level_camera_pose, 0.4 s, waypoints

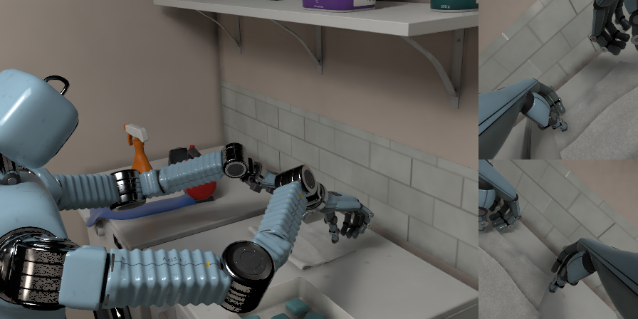R 208 634 1192, 1 100 1, 78 -1 63, 22, tips 15 69 129, 25 108 128, 6 108 127, -11 108 122, -28 111 106. L 116 662 1361, 1 100 -1, -91 0 -41, 20, tips 16 -71 128, 25 -108 128, 6 -108 127, -11 -109 122, -28 -111 106. Camera 695, -2 34 94, 100 6 0
R552658548501600501578499563022t500500500i500500500m500500500r500500500l500500500 L529666590501600499409500459020t500500500i500500500m500500500r500500500l500500500

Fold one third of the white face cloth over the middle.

R552666554500600501579499562019t501503499 L529666590500600499409500459020i500501500r500501500
